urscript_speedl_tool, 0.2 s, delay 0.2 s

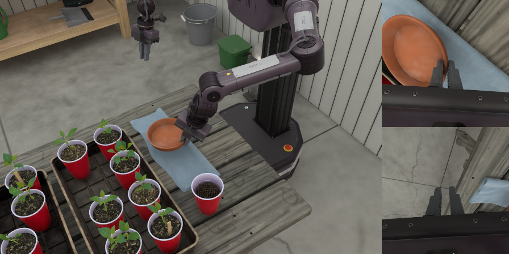R -230 886 1264, -15 97 -22, 77 -3 -64, 13. L -66 972 879, -33 93 17, 82 38 -43, 7. Camera 1039, -3 72 70, 100 5 0

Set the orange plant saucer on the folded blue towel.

speedl(in_tool([0.000, 0.000, 0.000, 0.00, 0.00, 0.00]), a=5) # right
rq_move(224) # right
speedl(in_tool([0.002, 0.028, 0.061, 0.05, 0.03, -0.01]), a=5) # left
rq_move(255) # left
